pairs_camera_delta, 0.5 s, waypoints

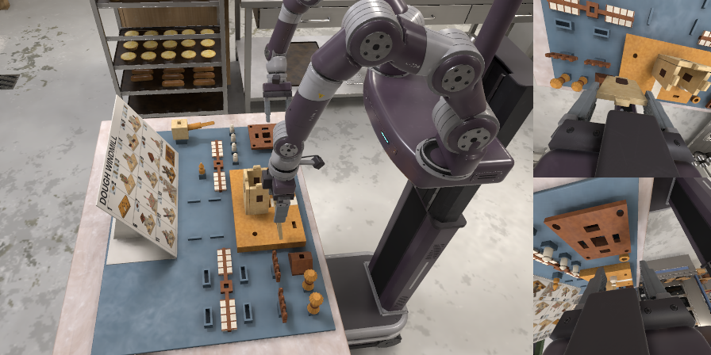R 41 -208 1404, 4 98 22, 99 -7 12, 61. L 27 68 1015, -9 67 74, -13 -74 66, 80. Base. Camera 1914, 5 -67 -74

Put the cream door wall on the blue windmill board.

R: position x=+1 y=+0 z=+0 | L: position x=-121 y=+136 z=-87 rotation rx=-0.8 ry=-2.1 rz=+2.0 grip=-9 | base forward=+0 left=+0 turn_left=+0.0
